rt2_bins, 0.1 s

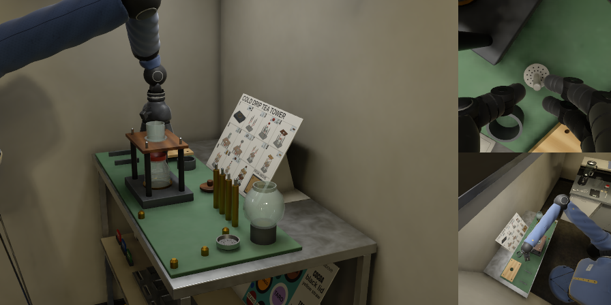R 675 124 96, 0 0 -100, -70 71 0, 21, tips 0 -23 176, 15 21 178, -15 21 178. Base. Camera 482 -1605 643, 24 92 -31, 97 -25 1

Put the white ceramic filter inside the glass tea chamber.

0 128 128 124 128 128 126 223 128 128 128 128 129 129 128 128 128 128 128 128
